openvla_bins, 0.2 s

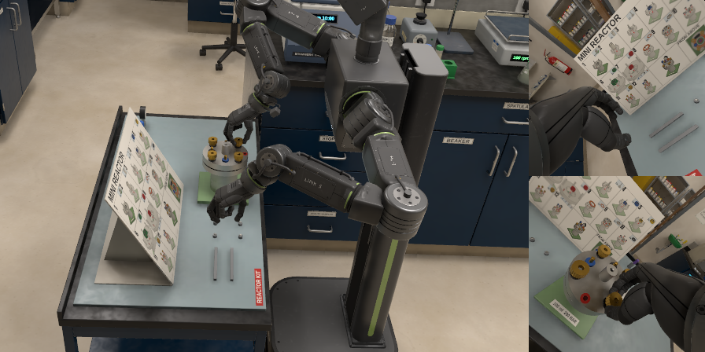R -75 -103 1844, -6 82 57, -99 2 -15, 18, tips 12 23 104, 20 53 105, 5 56 105, -9 36 47, -19 35 42. L -87 98 1490, -8 82 57, 100 4 8, 33, tips 12 -17 104, 20 -62 106, 5 -62 105, -8 -34 55, -18 -33 50. Base. Camera 1146, 8 -82 -57

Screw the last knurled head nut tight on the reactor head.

128 128 128 122 193 174 10 128 128 128 128 128 128 128 128 128 128 128 128 128 128 128 128 128 128 128 128 128 102 128 128 128 128 128 128 128 128 128 128 128 128 128 128 128 128 128 128
